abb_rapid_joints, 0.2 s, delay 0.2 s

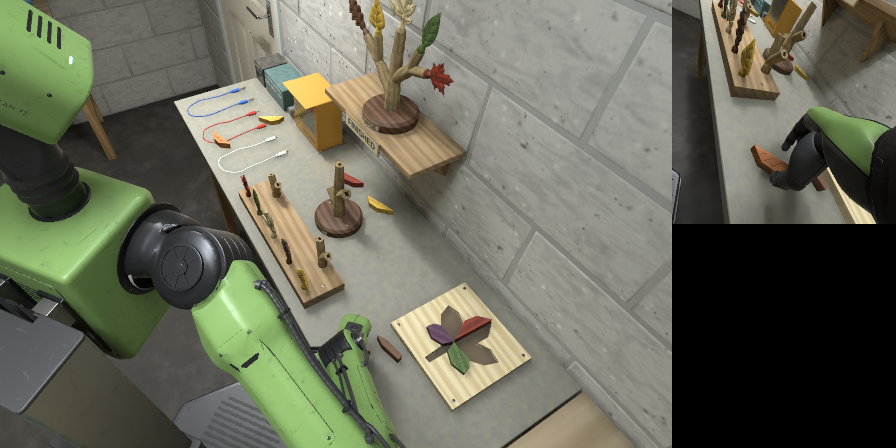R joints -54 56 127 -34 50, 245 -313 48, 0 -3 -100, 100 10 0, 21, tips 15 21 124, 15 72 125, 6 43 74, -10 41 66. Torso joints 837. Base. Camera -156 -438 986, 60 24 -77, 37 -93 0
MoveAbsJ [-54.2,56.0,126.5,-34.5,50.5], vmax, fine, tool0;
g_MoveTo 21.1;
Set_thumb [15.2,21.4,124.5];
Set_index [15.2,71.9,125.2];
Set_middle [5.9,43.1,74.1];
Set_ring [-10.0,40.6,66.0];
Set_torso [837.1];
Set_base [0.0,0.0,0.0];

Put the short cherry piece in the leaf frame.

MoveAbsJ [-54.3,56.1,126.5,-34.5,50.5], vmax, fine, tool0;
g_MoveTo 20.8;
Set_thumb [15.4,21.5,124.5];
Set_index [15.0,71.7,125.1];
Set_middle [5.7,43.2,74.3];
Set_ring [-10.0,40.6,66.1];
Set_torso [834.8];
Set_base [0.3,0.0,0.0];
